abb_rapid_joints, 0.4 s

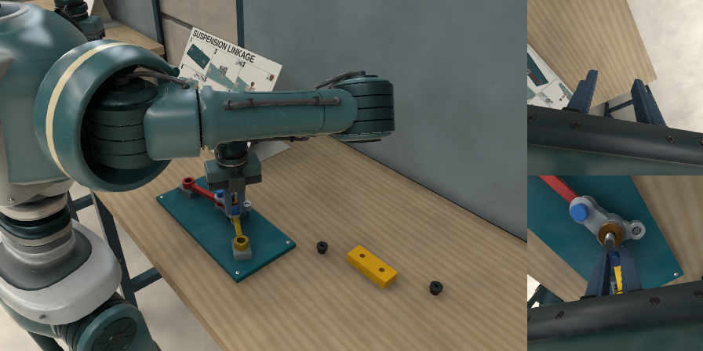R joints 86 42 -119 124 -113 65 36, 326 -146 71, 3 2 -100, 79 -61 1, 14. L joints 82 79 -70 129 97 -101 86, 329 313 278, 0 0 -100, -57 82 0, 46. Torso joints 506. Base. Camera -222 -638 687, 65 49 -59, 60 -80 -1
T_ROB_R: MoveAbsJ [86.3,41.6,-118.7,124.2,-112.7,65.1,36.1], vmax, fine, tool0;
T_ROB_R: g_MoveTo 14.4;
T_ROB_L: MoveAbsJ [82.4,78.8,-69.9,129.4,97.0,-100.8,85.5], vmax, fine, tool0;
T_ROB_L: g_MoveTo 45.9;
Set_torso [506.3];
Set_base [0.0,0.0,0.0];

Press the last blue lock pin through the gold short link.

T_ROB_R: MoveAbsJ [85.3,41.2,-119.0,123.3,-113.6,64.4,36.1], vmax, fine, tool0;
T_ROB_R: g_MoveTo 0.4;
T_ROB_L: MoveAbsJ [82.4,78.6,-69.9,129.2,97.0,-100.9,85.5], vmax, fine, tool0;
Set_base [-0.3,-0.1,0.0];
